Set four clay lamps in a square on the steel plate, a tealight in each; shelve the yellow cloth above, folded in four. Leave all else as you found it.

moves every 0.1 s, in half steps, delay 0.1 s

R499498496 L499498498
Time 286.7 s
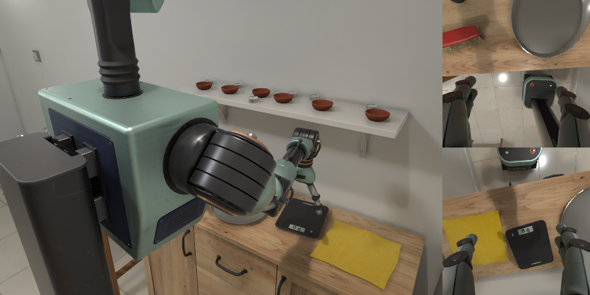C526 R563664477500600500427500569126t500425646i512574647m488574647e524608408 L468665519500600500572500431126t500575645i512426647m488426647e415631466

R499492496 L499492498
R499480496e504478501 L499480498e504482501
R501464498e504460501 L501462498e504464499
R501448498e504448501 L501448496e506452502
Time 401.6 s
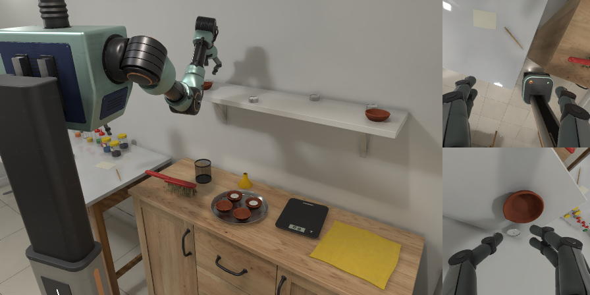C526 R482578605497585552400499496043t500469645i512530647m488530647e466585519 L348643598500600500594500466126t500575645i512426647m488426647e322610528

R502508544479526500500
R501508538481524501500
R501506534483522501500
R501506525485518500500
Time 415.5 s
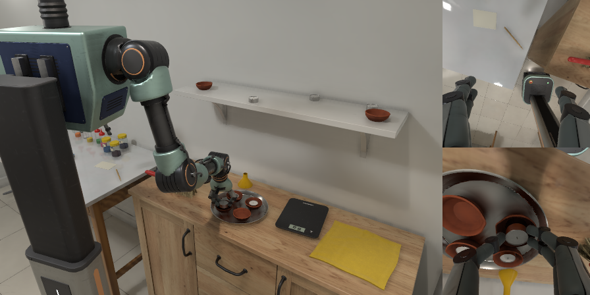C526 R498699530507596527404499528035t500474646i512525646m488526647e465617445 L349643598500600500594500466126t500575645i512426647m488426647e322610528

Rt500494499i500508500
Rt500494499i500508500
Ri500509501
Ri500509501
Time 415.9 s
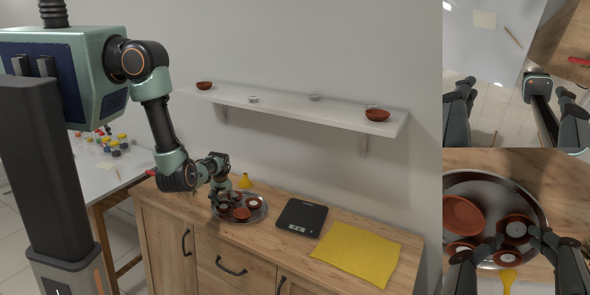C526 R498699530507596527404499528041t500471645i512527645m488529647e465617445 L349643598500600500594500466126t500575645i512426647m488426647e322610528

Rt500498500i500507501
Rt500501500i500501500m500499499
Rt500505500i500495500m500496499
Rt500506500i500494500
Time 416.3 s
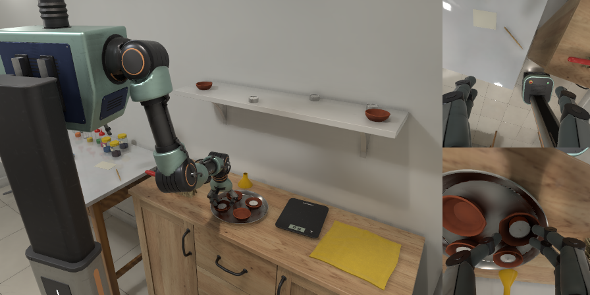C526 R498699530507596527404499528047t500467645i512534646m488529647e465617445 L349643598500600500594500466126t500575645i512426647m488426647e322610528

hold
R501492498t500499500i500499500m500503500
R501478498
R501460498
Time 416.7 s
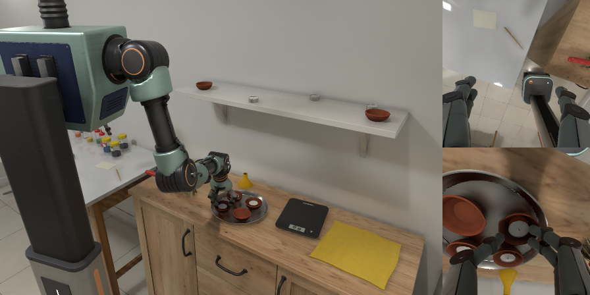C526 R498699530507596526404499528040t500471645i512529646m488527646e465617445 L349643598500600500594500466126t500575645i512426647m488426647e322610528

R498442499
R504424501500502500500
R512410501498502501500
R519398499496502501500
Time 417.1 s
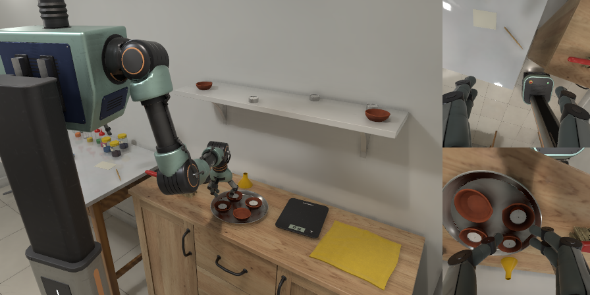C526 R498686530508596527404499529043t500469645i512529646m488530646e467616442 L349643598500600500594500466126t500575645i512426647m488426647e322610528

R521394500495504503500
R523392500495504503500
R525392501495504503500
R523390500496504501500
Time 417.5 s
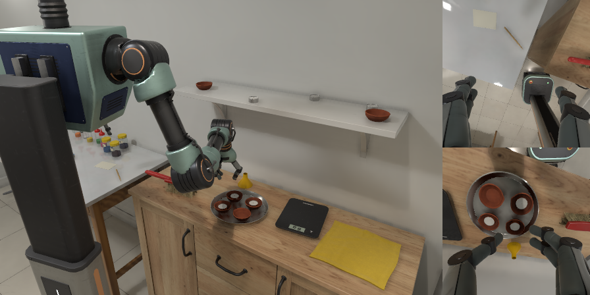C526 R503665531507597523405499531043t500469645i512529646m488530646e477613440 L349643598500600500594500466126t500575645i512426647m488426647e322610528

R521388498496504501500
R521388498496504501500
R521392498495506503500
R522392496497506503500
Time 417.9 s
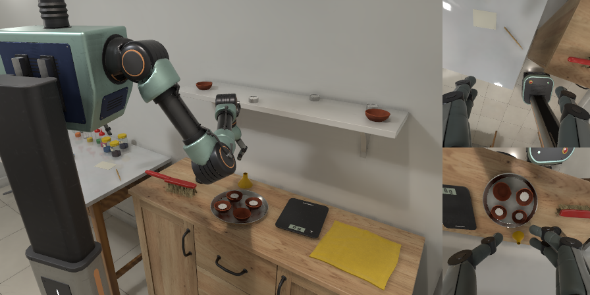C526 R507642531507598520406500534043t500469645i512529646m488530646e492606442 L349643598500600500594500466126t500575645i512426647m488426647e322610528

R523396492498506501500
R526394491498506501500
R525392493498506501500
R525392493498506499500
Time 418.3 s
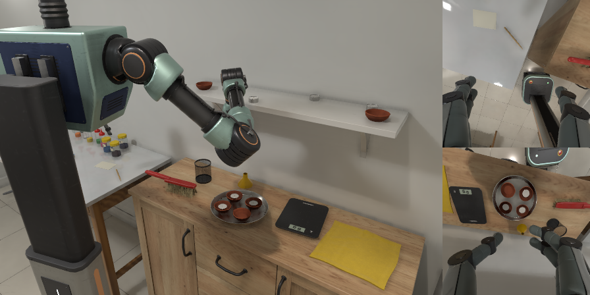C526 R512621530507598518408499538043t500469645i512529646m488530646e508594445 L349643598500600500594500466126t500575645i512426647m488426647e322610528

R524396495500506500500
R528394496502506501500
R535394496502508501500
R545398495502508499500
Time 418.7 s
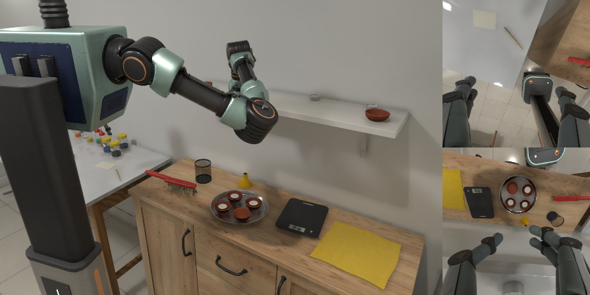C526 R518599529508598518409499542043t500469645i512529646m488530646e520578447 L349643598500600500594500466126t500575645i512426647m488426647e322610528

R556404494505506497500
R569416499507506496500
R579436507510506495500
R589456516510504495500
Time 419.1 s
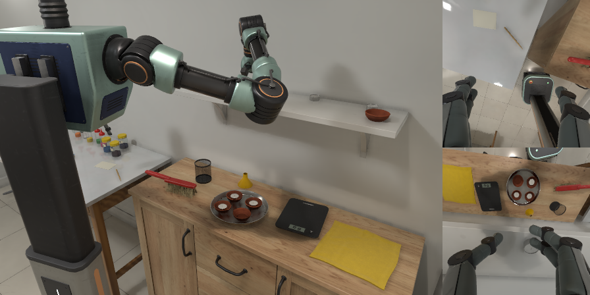C526 R531581529510597521412499547043t500469645i512529646m488530646e526564448 L349643598500600500594500466126t500575645i512426647m488426647e322610528

R598476522510504495500
R600492529510504495500
R599504531508504494500
R599508533506506495500
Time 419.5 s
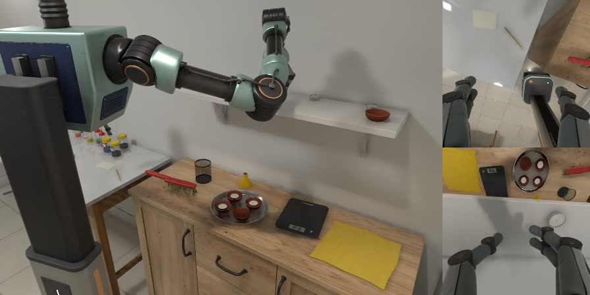C526 R551577535513595527413498549043t500469645i512529646m488530646e526565454 L349643598500600500594501466126t500575645i512426647m488426647e322610528

R596510536501506496500
R587512538499508498500
R579516538496508499500
R567516534496510499500
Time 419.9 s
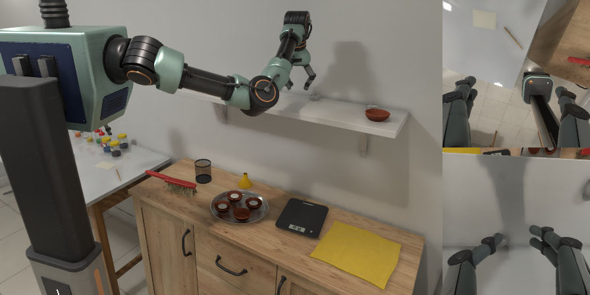C526 R571579542515595528415498553043t500469645i512529646m488530646e523568470 L349643598499600500594501466126t500575645i512426647m488426647e322610528

R556512529496508499500
R546510522496508499500
R536508519496508499500
R527506514496506499500
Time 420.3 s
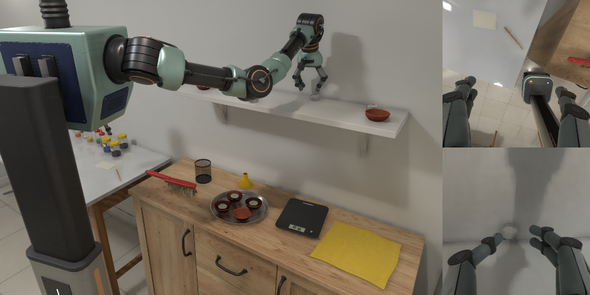C526 R582582548515596524418498558043t500469645i512529646m488530646e521562485 L349643598500600500594501466126t500575645i512426647m488426647e322610528

R519504512496504499500
R510502507
R504498501
hold
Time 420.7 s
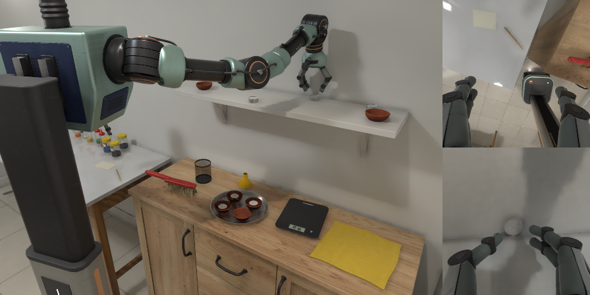C526 R586583550515596522420499559043t500469645i512529646m488530646e519556492 L349643598500600500594501466126t500575645i512426647m488426647e322610528

hold
R497498497
R498502499t500492500i500508500m500507500
R500510500
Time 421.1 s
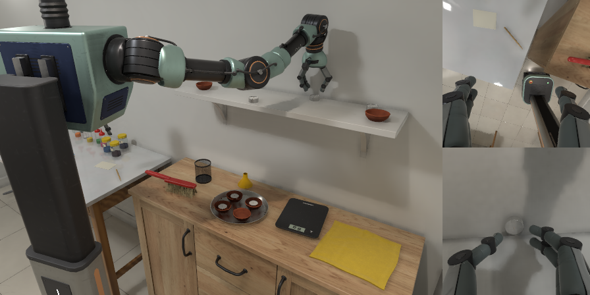C526 R587583550515596522420499560043t500469645i512529646m488530646e519556492 L349643598500600500594501466126t500575645i512426647m488426647e322610528

R501516498
R501522498
R501520498
R501520498
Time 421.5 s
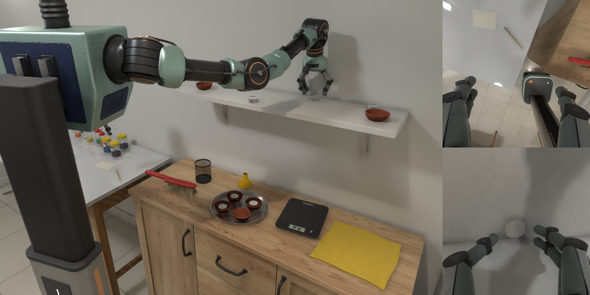C526 R588587550515596522420499560058t500462645i512537646m488536646e519557491 L349643598500600500594501466126t500575645i512426647m488426647e322610528

R501516498
R499512498
R497506497
hold
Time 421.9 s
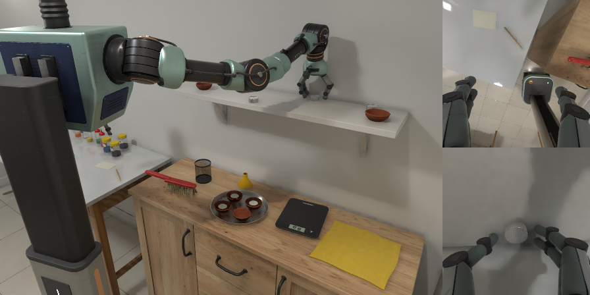C526 R588591550515596522420499559058t500462645i512537646m488536646e519558491 L349643598500600500594501466126t500575645i512426647m488426647e322610528

hold
hold
hold
R495498496i500500501
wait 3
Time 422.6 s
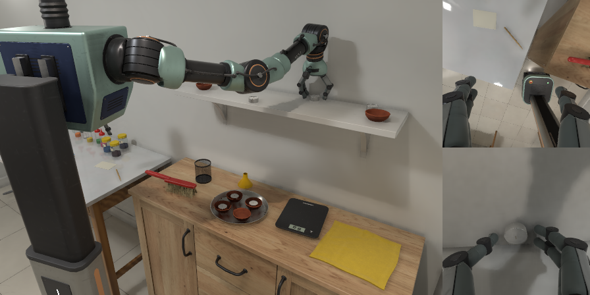C526 R588591550515596522420499560058t500462645i512537647m488536646e519559491 L349643598500600500594501466126t500575645i512426647m488426647e322610528

Rt500505501i500495500m500495501
hold
Rm500495500
Rt500505500i500495500m500495500
Rt500505500i500495500m500494500
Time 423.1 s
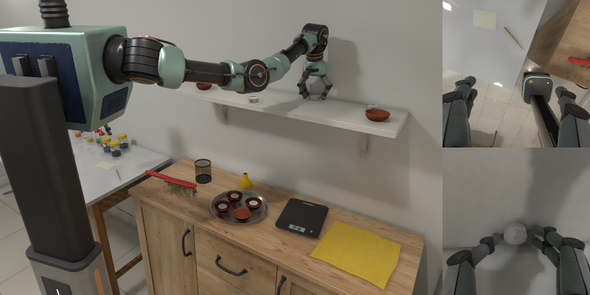C526 R588591550515596522420499560049t500466646i512534647m488532647e519559491 L349643598500600500594500466126t500575645i512426647m488426647e322610528

Rt500506500i500495500
Rt500506500i500494500m500495500
Rt500506500i500494500m500495500
Rt500506500i500494500m500495500
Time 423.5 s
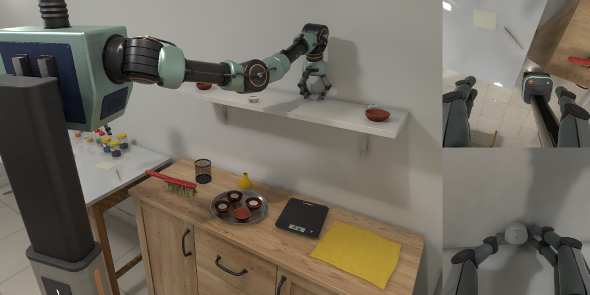C526 R588591550515596522420499560038t500473646i512530647m488526647e519559491 L349643598500600500594500466126t500575645i512426647m488426647e322610528

Rt500506500i500494500m500495500
Rt500501500i500494500m500499500
Rt500502499i500498499m500498499
Rt500506498i500496499m500495499
Rt500508497m500494498
Ri500496499
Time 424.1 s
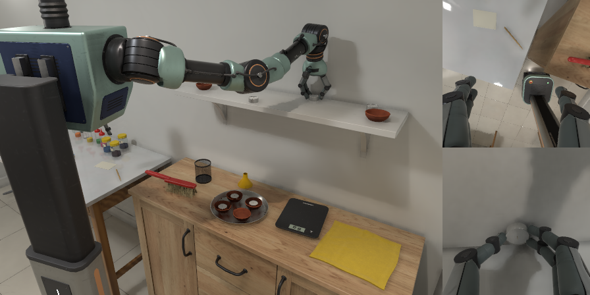C526 R588591550515596522420499560032t500476646i512526647m488524647e519559491 L349643598500600500594500466126t500575645i512426647m488426647e322610528

Rt500507498i500495499
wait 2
R497496497
R497492497
R497486495
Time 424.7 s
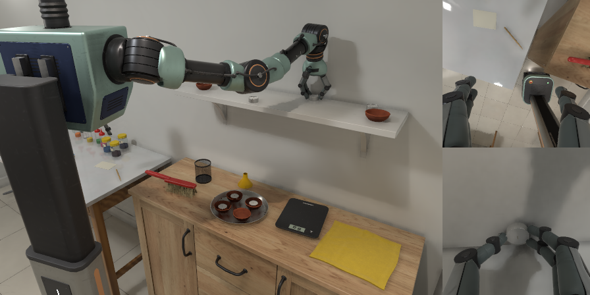C526 R588591550515596522420499560031t500477645i512526647m488524647e519559491 L349643598500600500594500466126t500575645i512426647m488426647e322610528

R497482495
R497480497
R495478496
R495478496
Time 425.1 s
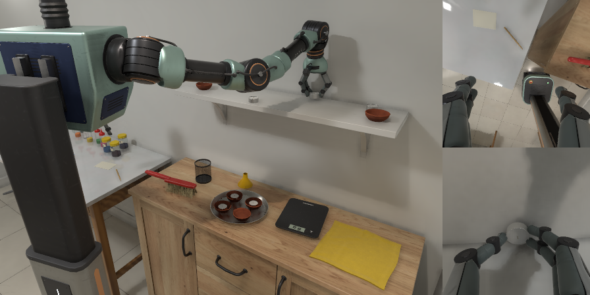C526 R588588550515596522420499560031t500477645i512526647m488524647e519558491 L349643598500600500594501466126t500575645i512426647m488426647e322610528

R495482494
R495488494
hold
hold
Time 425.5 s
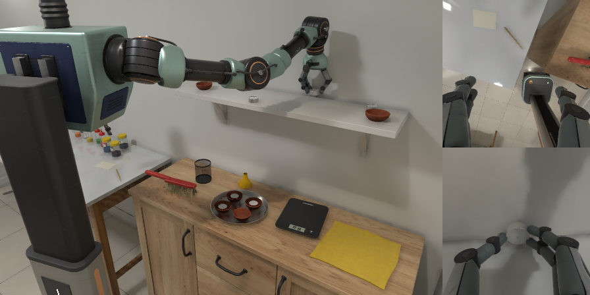C526 R587585549516596522420499559031t500477645i512526647m488524647e520557491 L349643598500600500594501466126t500575645i512426647m488426647e322610528

hold
R483494493
R470490489501498498500
R453484482503498497500
R442480477505496497500
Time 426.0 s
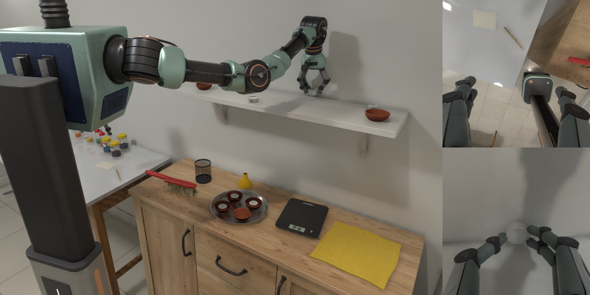C526 R585584549516596522419500559031t500477645i512526647m488524647e520560489 L349643598500600500594501466126t500575645i512426647m488426647e322610528

R430478469505494497500
R418476466505494497500
R408476465505496497500
R403476467504496499500
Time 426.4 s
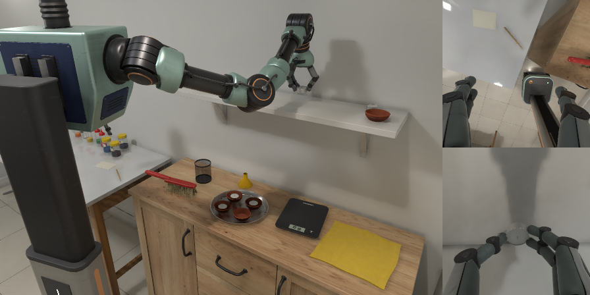C526 R572580544518595526418501557031t500477645i512526647m488524647e522569475 L349643598500600500594500466126t500575645i512426647m488426647e322610528

R397476468
R399478468501498502500
R401482469
R403486467499500504500
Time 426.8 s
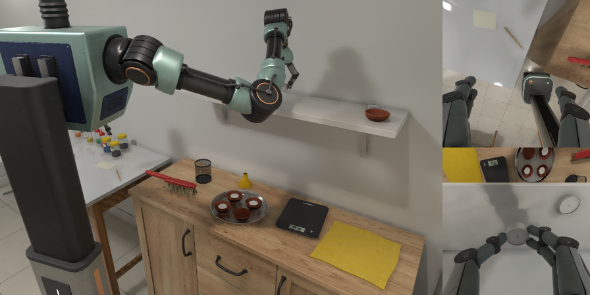C526 R552576537519594528417501555031t500477645i512526647m488524647e525569460 L349643598500600500594501466126t500575645i512426647m488426647e322610528

R406496466494502507500
R406508464491504508500
R415530469491506508500
R423552471491506508500
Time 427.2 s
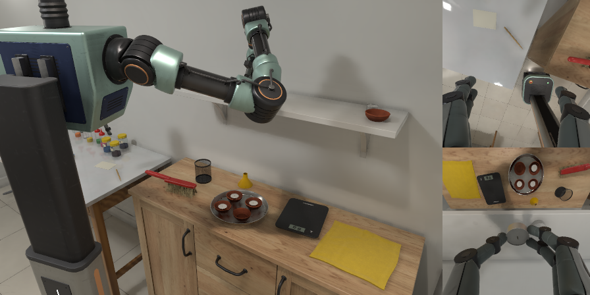C526 R533576531517595524417501556031t500477645i512526647m488524647e526565452 L349643598500600500594501466126t500575645i512426647m488426647e322610528

R438574476491506510500
R454588480491504508500
R470596487494504507500
R480600490494502505500
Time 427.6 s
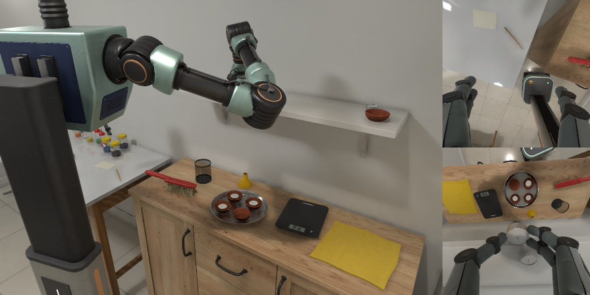C526 R520590526513597518419500559031t500477645i512526647m488524647e525568446 L349643598500600500594500466126t500575645i512426647m488426647e322610528

R486598490495502503500
R489598488497502503500
R491594487
R492596485
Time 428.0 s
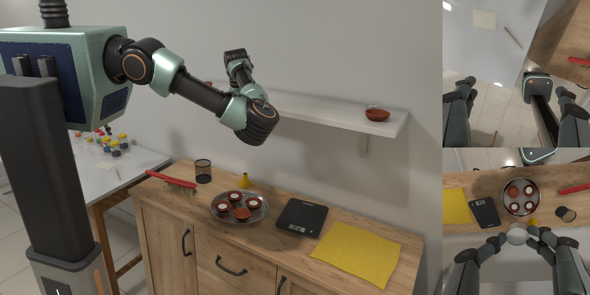C526 R517611525511598514421500561031t500477645i512526647m488524647e519578442 L349643598500600500594500466126t500575645i512426647m488426647e322610528

R494596486
R496598486
R498598487502500499500
R498602487503500497500
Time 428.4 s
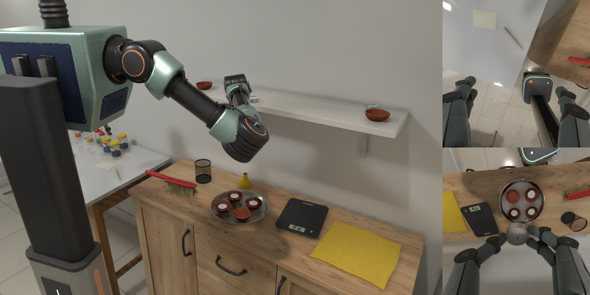C526 R516631522511598514421500561031t500477645i512526647m488524647e512588436 L349643598500600500594501466126t500575645i512426647m488426647e322610528

R500602485503500497500
R500602485503500497500
R501602484506500495500
R498600485506498495500
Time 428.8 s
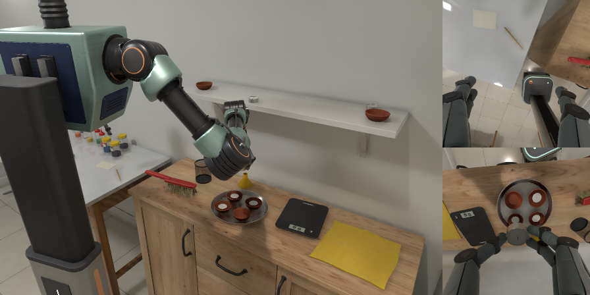C526 R516652520512598516421500561031t500477645i512526647m488524647e500598432 L349643598500600500594501466126t500575645i512426647m488426647e322610528

R498594485
R498588487505498497500
R497578489506500495500
R496568491
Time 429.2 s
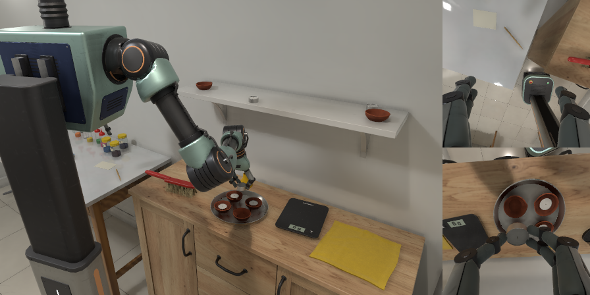C526 R516672517514597519420500560031t500477645i512526647m488524647e489605431 L349643598500600500594500466126t500575645i512426647m488426647e322610528

R497560495503500497500
R499554498
R501544498t500505499m500495499
R501536498t500504499i500496499m500496499
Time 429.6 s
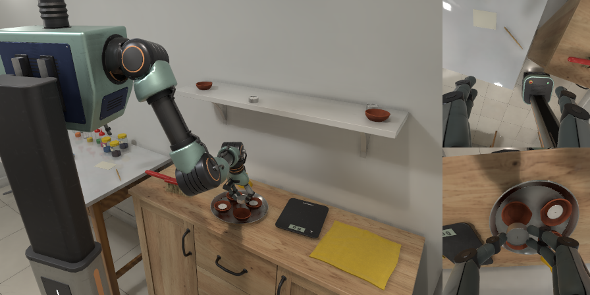C526 R516686516516597521420500560031t500477645i512526647m488524647e482609432 L349643598500600500594500466126t500575645i512426647m488426647e322610528

R498526499
R498518499i500497499
R498508499
R499502498
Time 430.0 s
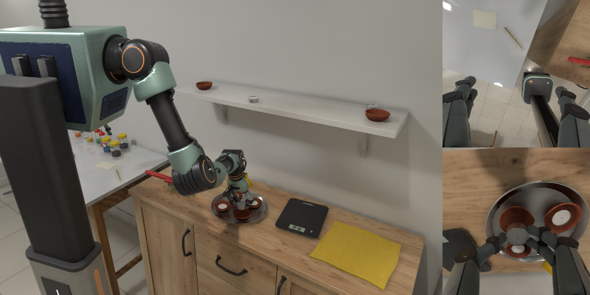C526 R516692517516596521420500560031t500476646i512526647m488524647e479611434 L349643598500600500594500466126t500575645i512426647m488426647e322610528

hold
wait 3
R500498500
R502498501
hold
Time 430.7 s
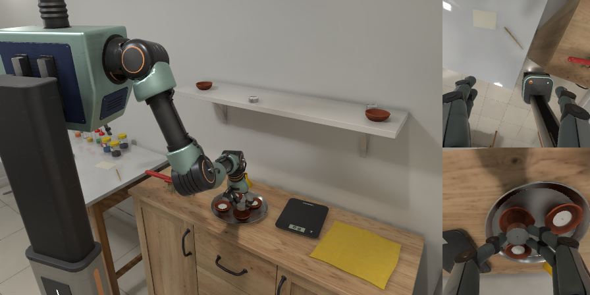C526 R516693517516596521420500560031t500476646i512526647m488524647e479611435 L349643598500600500594500466126t500575645i512426647m488426647e322610528

hold
hold
R501506496
R503516497502500501500
R503520497
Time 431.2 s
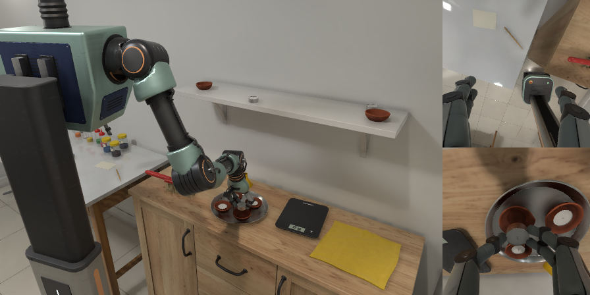C526 R517693517516596521420500560031t500476646i512526647m488524647e479611435 L349643598500600500594500466126t500575645i512426647m488426647e322610528

R501518498
R499516498
R498514499
R498510499
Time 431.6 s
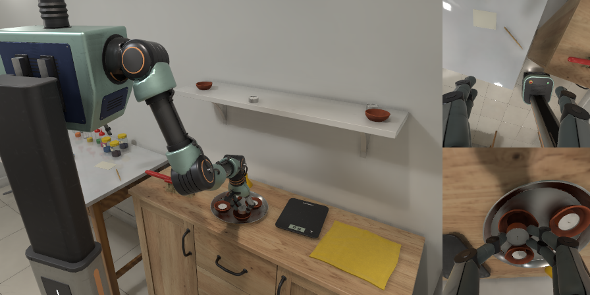C526 R517697517516596522420499560031t500476646i512526647m488524647e478612436 L349643598500600500594500466126t500575645i512426647m488426647e322610528

R500506500
hold
hold
hold
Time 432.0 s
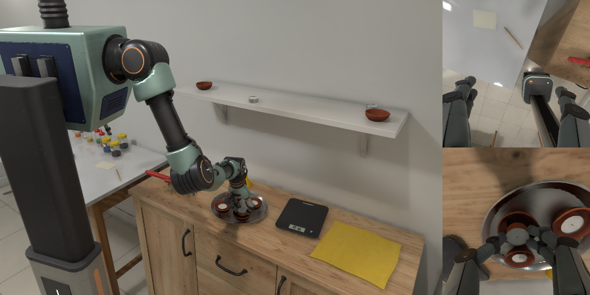C526 R517699517516596522420500560031t500476646i512526647m488524647e478613438 L349643598500600500594500466126t500575645i512426647m488426647e322610528

R499498498t500502500i500498500m500498500
Rt500499500i500499500m500499500
Rt500498500i500502500m500502500
Rt500497500i500503500m500503500
Rt500497500i500504500m500504500
hold
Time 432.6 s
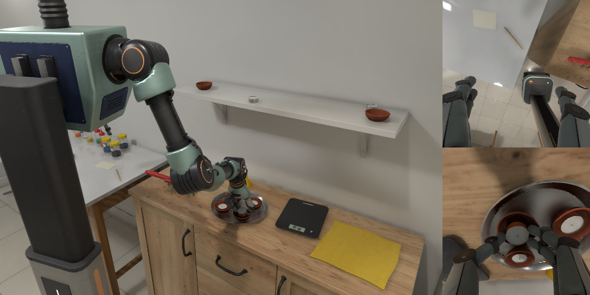C526 R517699517516596522420500560036t500474646i512527647m488526647e477613437 L349643598500600500594500466126t500575645i512426647m488426647e322610528

Rt500497500
Ri500503500
Rt500497500
Rt500497500i500503500
hold
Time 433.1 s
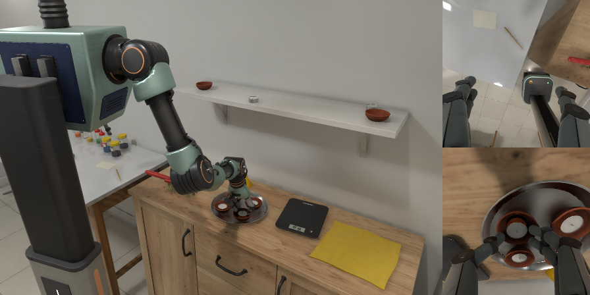C526 R517699517516596522420500560039t500472646i512529646m488528647e478613437 L349643598500600500594500466126t500575645i512426647m488426647e322610528

Rt500499500
Rt500501500i500502500
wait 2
R498486499 L504496499502504499500t500492500i500509500m500509500
R498472499 L508494500503508497500t500488500i500512500m500512500
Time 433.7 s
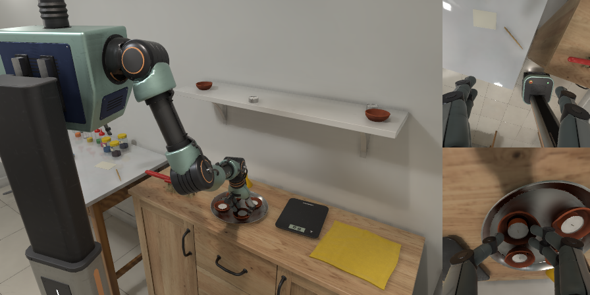C526 R517699517516596522420500560041t500471646i512531646m488528647e478613437 L349643598500600500594500466126t500575645i512426647m488426647e322610528

R499456498t500499500i500499501 L513492500506514495500t500489500i500511500m500511500
R499446498i500497501 L516490503508518494500t500491499i500511499m500511499
R498438499i500497500 L522488502510522493500t500493500i500511500m500511500
R494432505501502502500 L528484504512526493500t500494500i500511500m500511500
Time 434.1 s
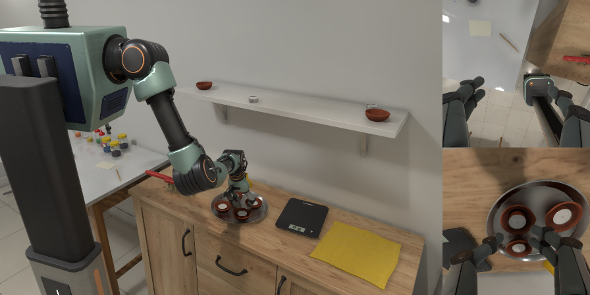C526 R517690517516596522420500560042t500470646i512530647m488528647e480611434 L352642599503600505590499457103t500561646i512442647m488442647e323610528

R486432511505508506500 L532482505512530493500t500494500i500512500m500512500
R477434520508512509500 L534480506514532494500t500493500i500512500m500512500
R466434530513518512500 L534478506514534494500t500493500i500512500m500512500
R460438538514522515500 L534478504514534496500t500492500i500511500m500511500
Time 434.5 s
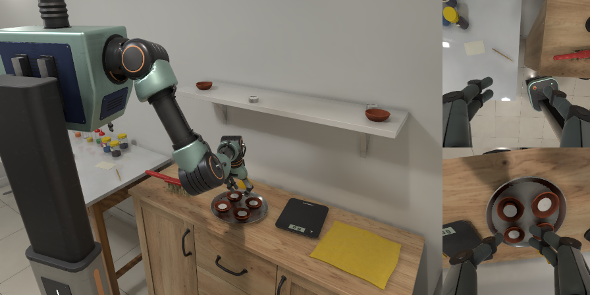C526 R514677520513596525424494564041t500470646i512529646m488528647e484608431 L359638601510599513579500438081t500554646i512455647m488455647e325611527

R452444542515526519500 L534476506514534496500t500491500i500505500m500505500
R449452547517528522500 L534476506514532496500t500491500i500504500m500504500
R449454547517528522500 L530476505513532498500t500491500
R449454545515526519500 L529476502515530498500t500502500i500501500m500501500
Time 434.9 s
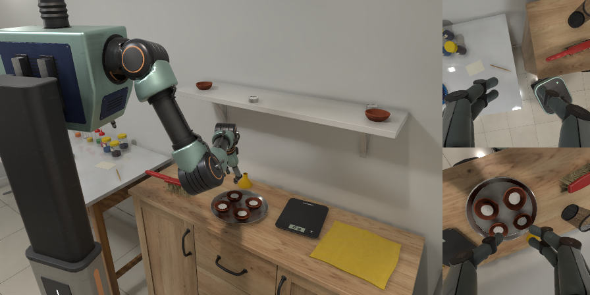C526 R504666529506594534439477576041t500470646i512529646m488528647e484608432 L366634602516597519562505422064t500544646i512463647m488463647e329612526

R449450545513526519500 L529474500515532498500t500493499i500508499m500508499
R449444545511528520500 L530474498515532500500t500497500i500501500m500501500
R454440543511526520500 L530474498516534501500t500495500
R456436543509526517500 L530474496516534501500t500498500
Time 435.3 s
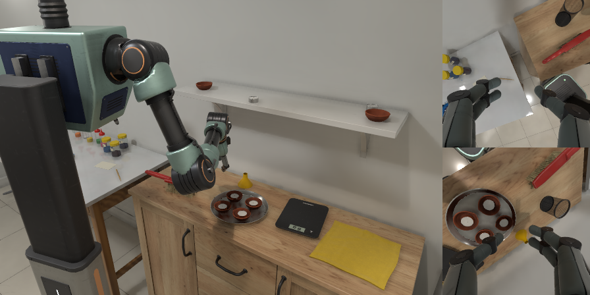C526 R494656539501591541459463583041t500470646i512529646m488528647e478612437 L372629603521595524543513411055t500539645i512467646m488467646e333613526

R458434542508524517500 L531472494516534501500
R458432542507524519500 L531470494516532503500
R459434540507524519500 L529470494518532503500
R459434540507526519500 L529470494518532503500
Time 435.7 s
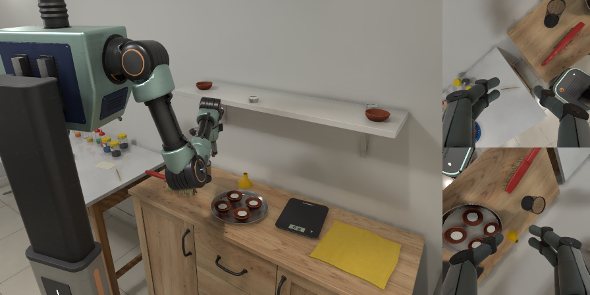C526 R485642548497589546479454586041t500470646i512529646m488528647e472616446 L379624603526592530521525405056t500537645i512465647m488465647e339613524

R460432538506526516500 L527470493518532503500
R460434536504524516500 L525472493517530505500
R460434536504522516500 L523472492517530505500
R465442534504522516500 L521474492515528505500
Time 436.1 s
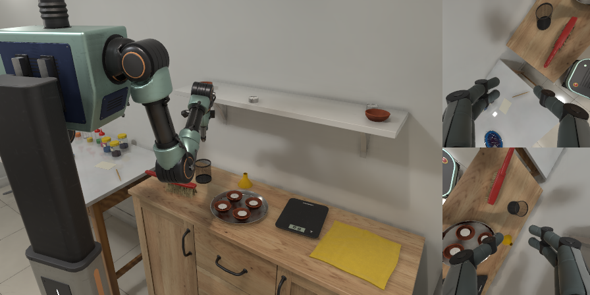C526 R477629556495586550500450587041t500470646i512529646m488528647e463618459 L385618602531588535499537407056t500537645i512465647m488465647e345614523

R470446531504520516500 L519474491513524504500
R473450528502518513500 L517474491512522503500
R476454524503516511500 L515478490511518505500
R479460521502514509500 L513482491509516505500
